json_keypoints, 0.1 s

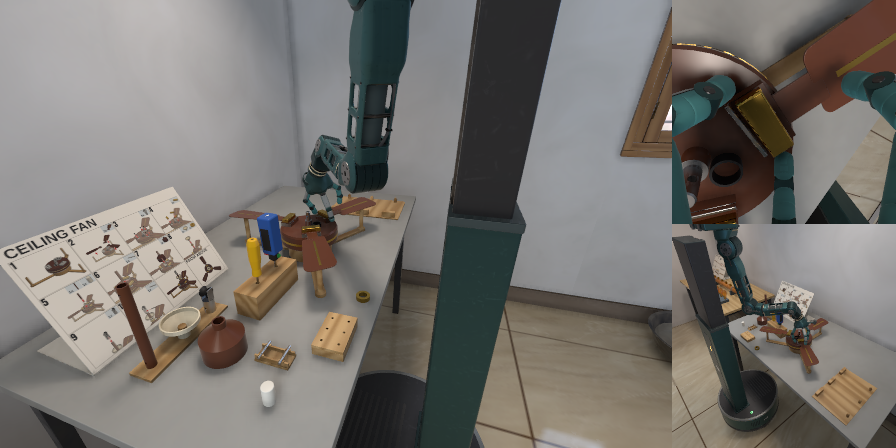R 328 -321 853, -13 -31 -94, -99 -5 15, 88, tips 0 -50 153, 49 28 153, -43 25 153. Base. Camera -65 596 1249, 34 -85 -41, -93 -36 -3
{"arm": {"points": [343.8, -283.0, 966.1, 381.6, -318.3, 845.1, 274.8, -323.2, 861.5], "thumb": [0.0, -50.4, 153.3], "index": [49.3, 28.5, 152.7], "middle": [-43.1, 24.9, 153.2]}, "base": [0.0, 0.0, 0.000]}

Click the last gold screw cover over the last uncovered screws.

{"arm": {"points": [343.7, -283.1, 966.3, 378.6, -318.6, 845.8, 277.8, -323.3, 861.2], "thumb": [0.0, -48.7, 152.6], "index": [43.2, 24.8, 152.7], "middle": [-42.5, 24.9, 152.4]}}
